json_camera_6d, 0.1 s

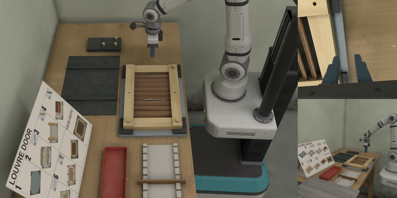R 16 -219 1636, 0 65 76, 0 -76 65, 26. Base. Camera 1175, 0 -66 -75
{"arm": {"position": [0.016, -0.219, 1.636], "rotation": [-1.000, 0.001, -0.002, -0.002, -0.757, 0.654], "gripper": 0.026}, "base": [0.000, 0.000, 0.000]}

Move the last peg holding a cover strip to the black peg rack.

{"arm": {"position": [0.060, -0.203, 1.620], "rotation": [-1.000, 0.004, 0.002, -0.002, -0.754, 0.656], "gripper": 0.026}, "base": [0.000, 0.000, 0.000]}
